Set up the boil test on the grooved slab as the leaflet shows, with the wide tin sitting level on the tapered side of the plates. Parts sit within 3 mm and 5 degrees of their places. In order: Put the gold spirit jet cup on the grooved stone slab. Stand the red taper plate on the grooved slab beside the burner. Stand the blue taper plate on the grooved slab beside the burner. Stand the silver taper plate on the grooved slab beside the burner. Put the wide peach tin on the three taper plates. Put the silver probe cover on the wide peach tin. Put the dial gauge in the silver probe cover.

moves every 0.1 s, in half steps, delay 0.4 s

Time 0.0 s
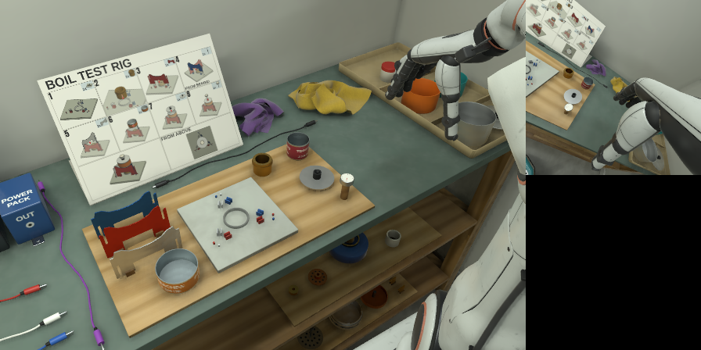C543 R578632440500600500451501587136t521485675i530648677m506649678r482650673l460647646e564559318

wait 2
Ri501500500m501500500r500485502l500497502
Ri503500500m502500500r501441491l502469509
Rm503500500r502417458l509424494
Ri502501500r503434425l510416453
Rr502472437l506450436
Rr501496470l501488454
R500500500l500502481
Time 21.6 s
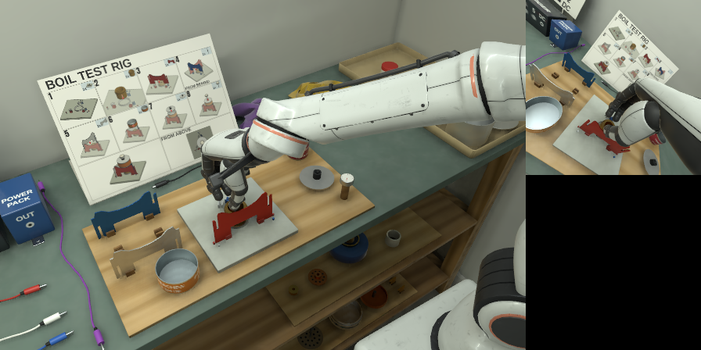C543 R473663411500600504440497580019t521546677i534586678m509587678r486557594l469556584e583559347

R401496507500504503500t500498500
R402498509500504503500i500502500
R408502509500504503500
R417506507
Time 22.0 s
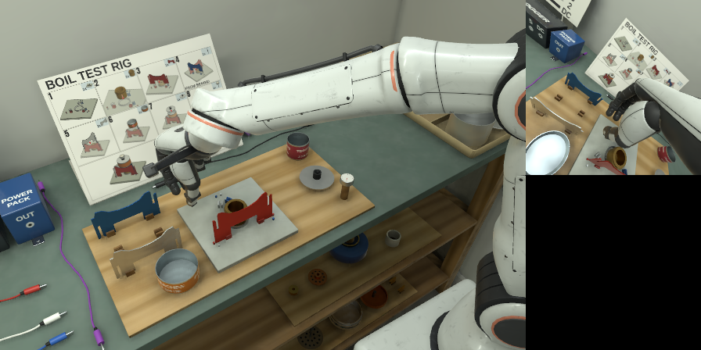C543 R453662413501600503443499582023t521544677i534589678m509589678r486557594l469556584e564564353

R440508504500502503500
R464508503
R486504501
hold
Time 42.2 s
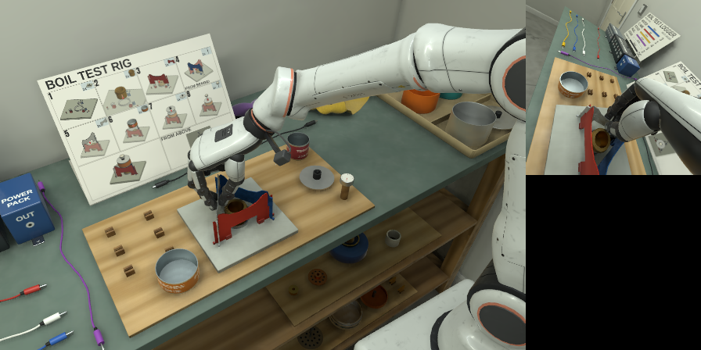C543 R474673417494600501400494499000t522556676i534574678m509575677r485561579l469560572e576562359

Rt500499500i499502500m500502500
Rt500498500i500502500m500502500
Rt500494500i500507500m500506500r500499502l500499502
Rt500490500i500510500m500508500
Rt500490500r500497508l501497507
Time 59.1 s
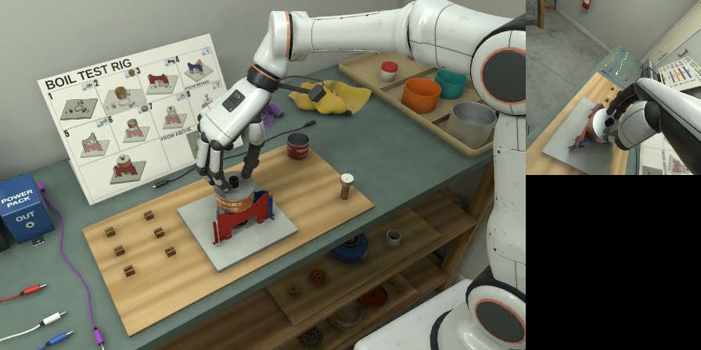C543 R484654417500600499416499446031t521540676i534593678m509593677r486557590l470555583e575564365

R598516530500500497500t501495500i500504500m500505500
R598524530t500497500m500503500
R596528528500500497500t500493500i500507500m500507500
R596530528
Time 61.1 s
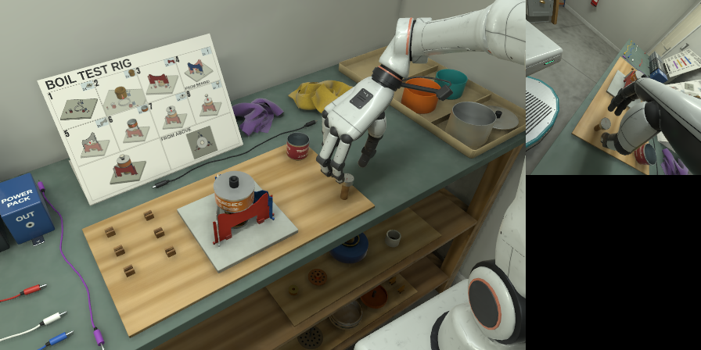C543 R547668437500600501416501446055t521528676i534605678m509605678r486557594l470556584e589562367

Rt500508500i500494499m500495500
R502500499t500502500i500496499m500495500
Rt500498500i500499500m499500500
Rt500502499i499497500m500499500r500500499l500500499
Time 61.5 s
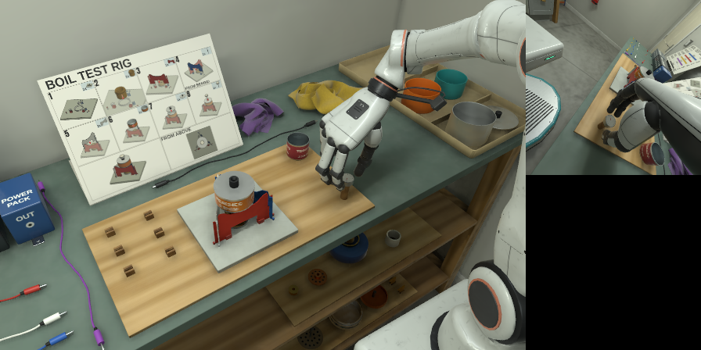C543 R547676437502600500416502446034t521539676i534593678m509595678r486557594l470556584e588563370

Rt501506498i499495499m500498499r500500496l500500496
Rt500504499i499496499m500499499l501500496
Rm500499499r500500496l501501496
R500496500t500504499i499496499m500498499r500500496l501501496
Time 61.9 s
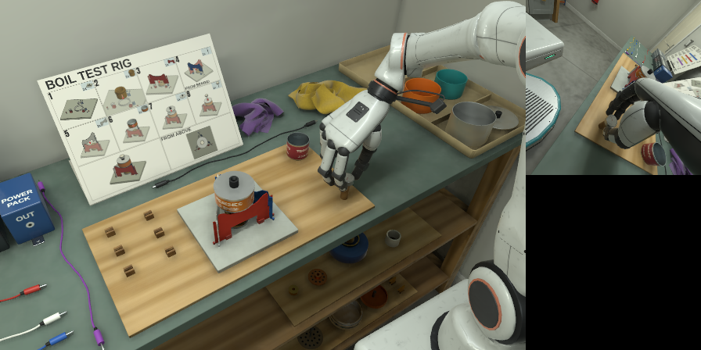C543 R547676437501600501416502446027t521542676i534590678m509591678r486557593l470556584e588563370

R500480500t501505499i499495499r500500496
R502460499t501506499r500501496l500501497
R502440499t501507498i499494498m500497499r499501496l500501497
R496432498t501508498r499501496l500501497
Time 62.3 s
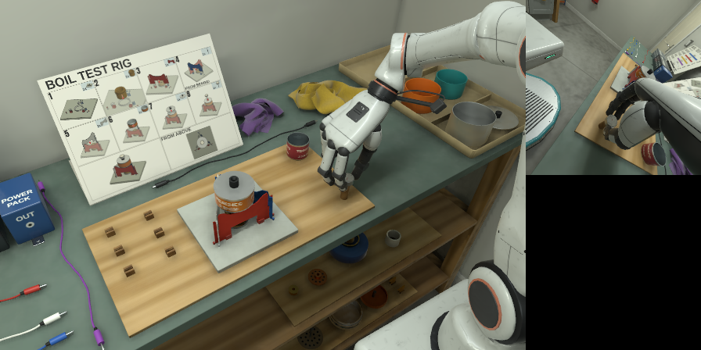C543 R547676437501600501416502446025t521543676i534590678m509591677r486557588l470556579e588563370

R468438489498498501500t501510498i499493498m500496499r499501497l500501497
R438444480r500502498l500501498
R419452475r500502498l500501499
R411456471
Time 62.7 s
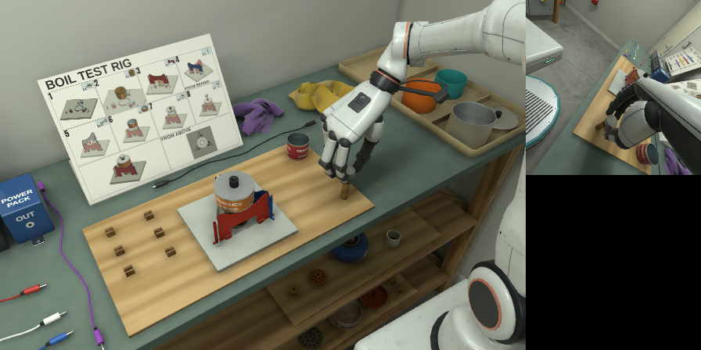C543 R547666437501600501416502446024t521544676i533589678m509590677r486558583l470558575e589562365

R407460469
R407462469
R407464469498500504500
R407466469
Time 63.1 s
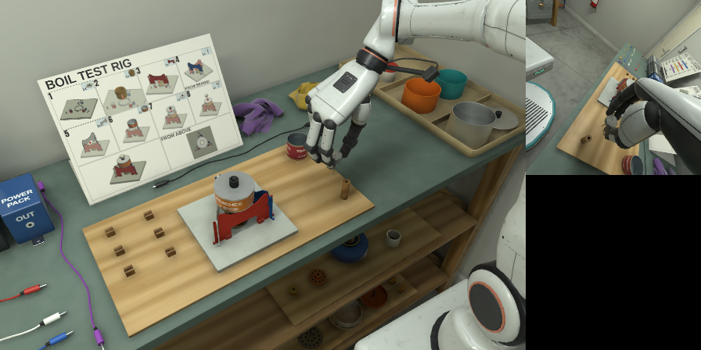C543 R530654432502600501416502446024t521544676i534589678m509589677r486560580l469559573e587561361

R405468471
R405470471
R408474471
R415480473499502506500
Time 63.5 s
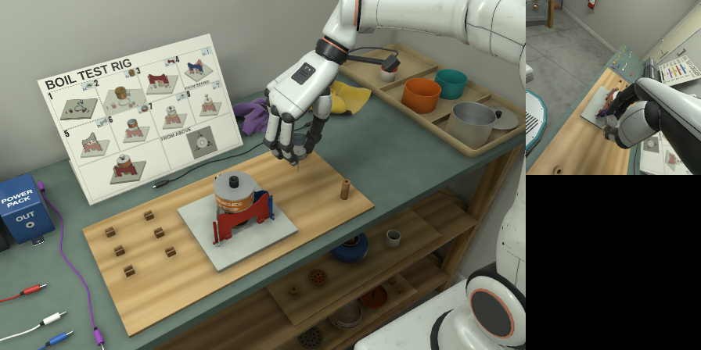C543 R512647426502600500416501445023t521544676i534589678m509589677r486560580l469559572e583561361

R440494479
R464506487
R486508496
hold
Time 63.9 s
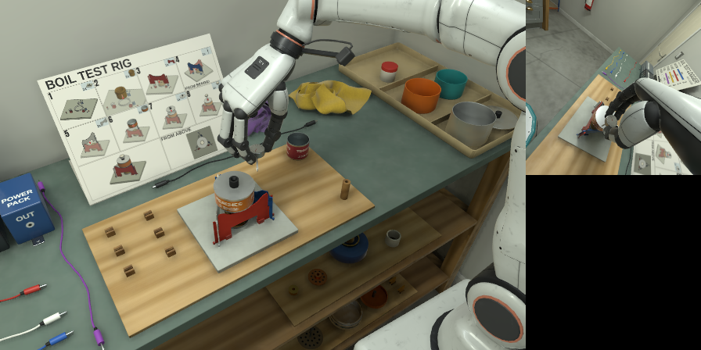C543 R491641420502600500416501446023t521544676i534589678m509589677r486560580l469559572e577563363

hold
hold
hold
R505508496503500500500
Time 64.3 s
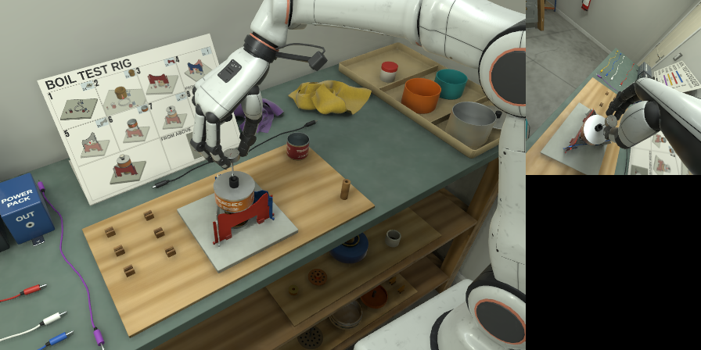C543 R483641418500600499416500446023t521544676i534589678m509589677r486560580l469559572e575563363

R505518493506500501500
R503524495
R502526499
R502534499
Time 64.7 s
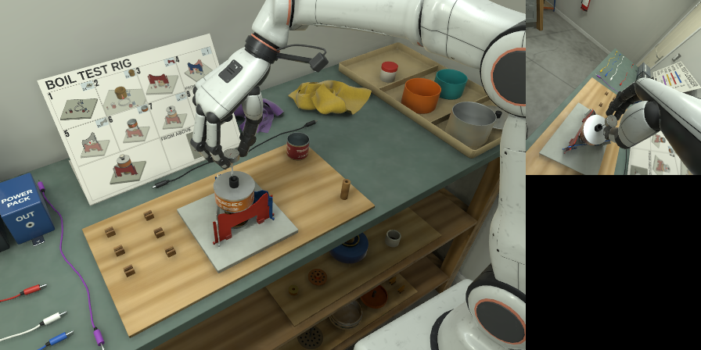C543 R484642418499600500416499446023t521544676i534589678m509589677r486560580l469559572e576563363

R502538499
R502534499
R503522500
R504510499
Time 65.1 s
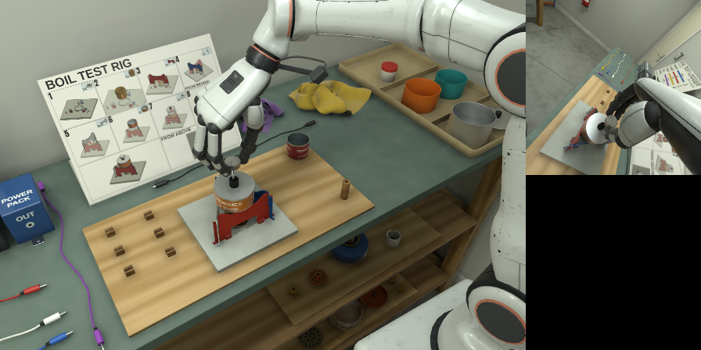C543 R484648417499600502416500446023t521544676i534589678m509589677r486560580l469559572e576563363

hold
R502498499
hold
hold
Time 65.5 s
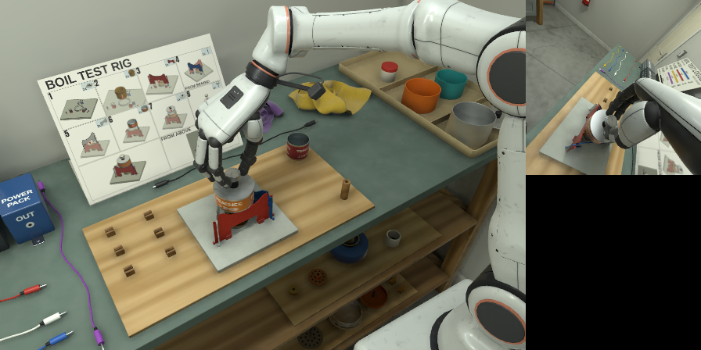C543 R484655417499600502416500446023t521544676i534589678m509589677r486560580l469559572e575563364

hold
R503498498502500499500
hold
R502500499502500499500
Rt501508498i499495499m500498500r500501499
R502500499t500503500i500498500m500499500
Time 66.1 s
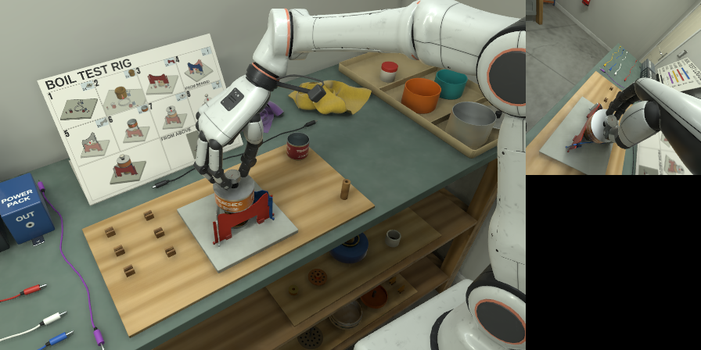C543 R484655417500600502416501446023t521544676i534589678m509589677r486560580l469559572e575563364

R503500498t500499500i500501500m500501500r500499500
Rt500499500r500499500
Rt500498500i500502500m500502500
R503500500t500498500i500503500m500503500
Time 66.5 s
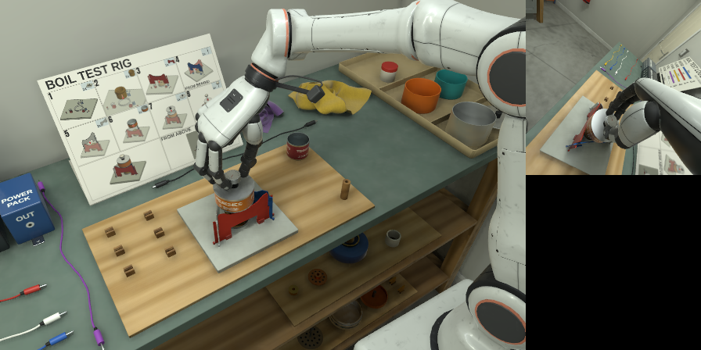C543 R484655417500600503416502446025t521543677i534589678m509590677r486561580l469559572e575563364

Rt500494500i500507500m500506500r500500502l500499502
Rt500491500i500509500m500508500r500499502
Rr500498508l501498507
Rr500499506l501499505
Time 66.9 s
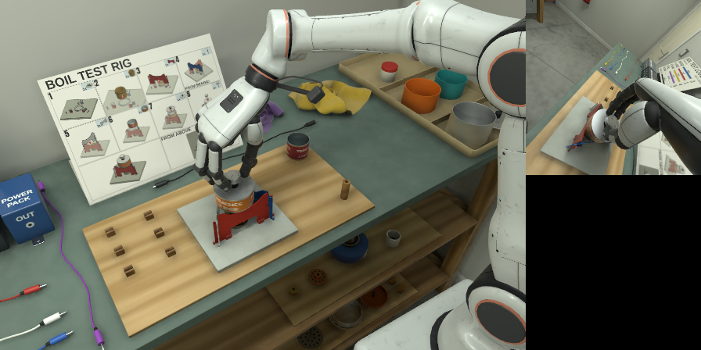C543 R484655417500600503416502446029t521541677i534591678m509592677r486560580l469559572e575563363

Rr500499504
R502494499r500500503l501498504
R502478499l501498504
R504458499t501497500i500503499m500503500r500500503l501499504
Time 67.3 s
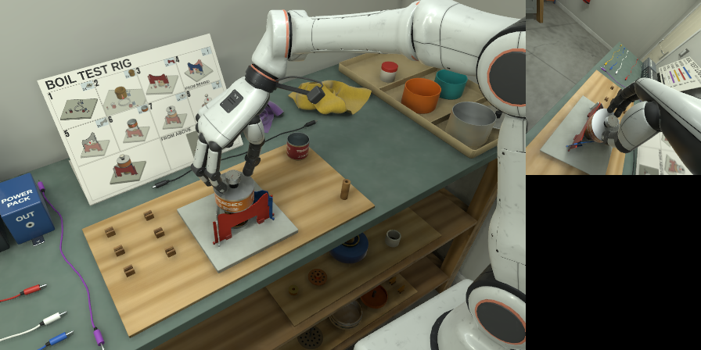C543 R484655417500600503416502446046t521533677i534600678m509600677r486558587l469557579e575563364

R511440504r500500503
R520430509i500503500m500503500r500500503l500500502
R533434519t500493500i500507500m500507500
R545440528t500496500i500503500m500504500
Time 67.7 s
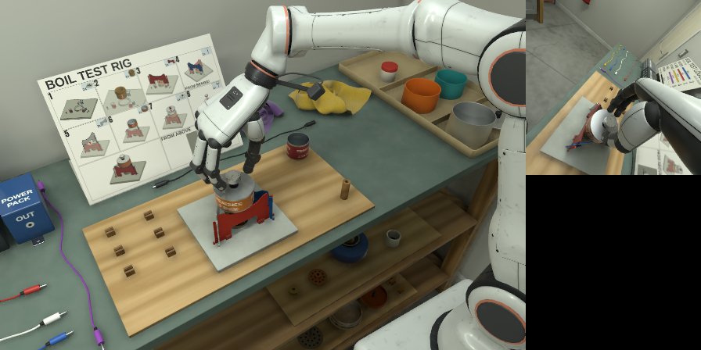C543 R484649417500600503416502446049t521531677i534602678m509602677r486558591l470555583e576563363

R549446530t500492500i500507500m500507500
R548450528t500497500i500502500m500502500
R539460523t500493500i500507500m500507500
R528472516t500490500i500511500m500511500
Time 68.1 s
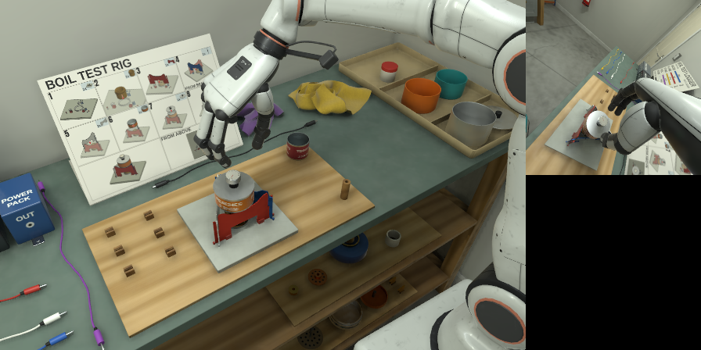C543 R490637421500600503416501446060t521526677i534607678m509608677r486558593l470555585e579562361

R513486507t500490500i500511500m500511500
hold
R503500500t500497500
hold
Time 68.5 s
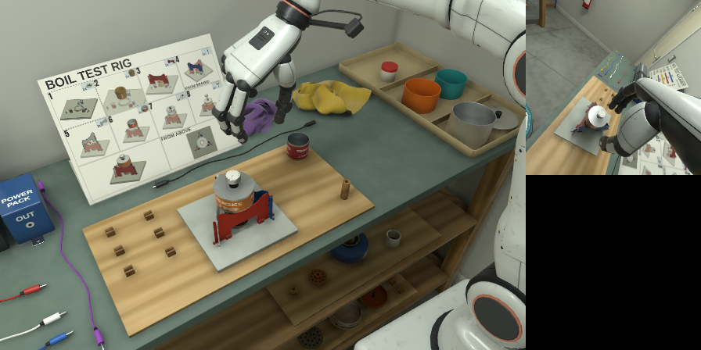C543 R498628426499600503416501446082t521515677i534618678m509619678r486558593l470555585e581562361

hold
hold
hold
hold
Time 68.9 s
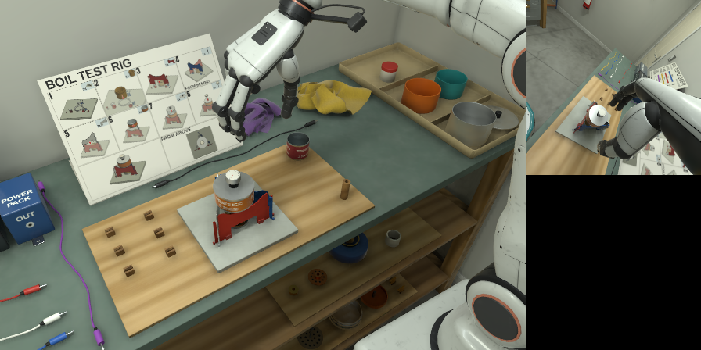C543 R498628426500600503416502446090t521511677i534622678m509622678r486558593l470555585e581562361

hold
hold
hold
hold
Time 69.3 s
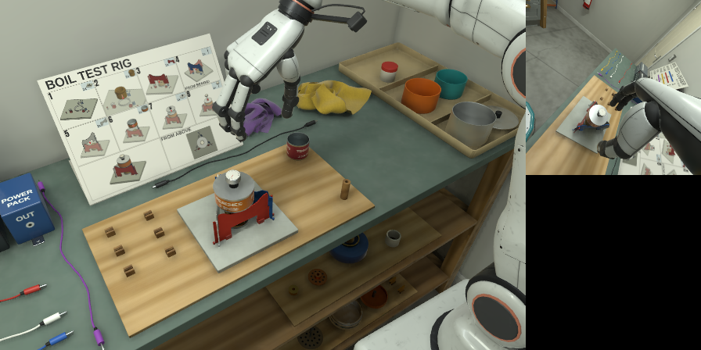C543 R498628426500600503416502446090t521511677i534622678m509622678r486558593l470555585e581562362

hold
hold
hold
hold
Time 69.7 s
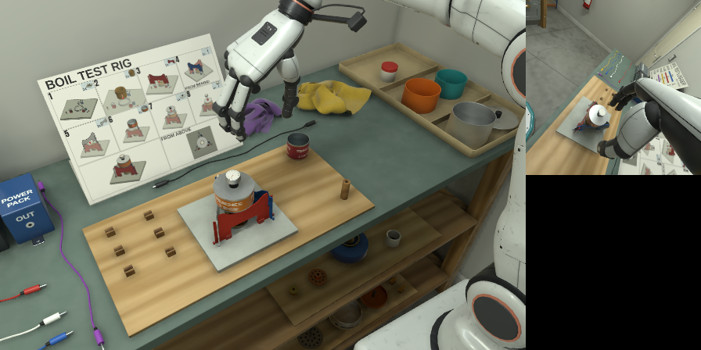C543 R498628426500600503416502446090t521511677i534622678m509622678r486558593l470555585e581562362

done
